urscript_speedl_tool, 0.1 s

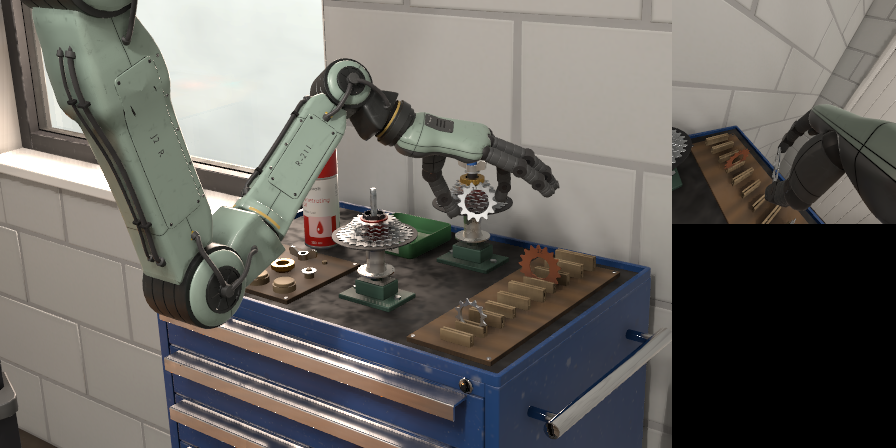R 184 482 1466, 32 93 19, 94 -28 -20, 89, tips 18 14 148, 26 85 150, 5 161 140, -19 155 133. Base. Camera 656, -2 33 94, 100 5 0

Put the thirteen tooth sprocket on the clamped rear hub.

speedl(in_tool([0.031, -0.036, -0.048, -0.01, -0.18, -0.53]), a=5)
rq_move(91)
set_thumb([0.000, 0.000, 0.000])
set_index([0.000, 0.000, 0.000])
set_middle([0.000, 0.000, 0.000])
set_ring([0.000, 0.000, 0.000])
set_base([0.000, 0.000, 0.00])
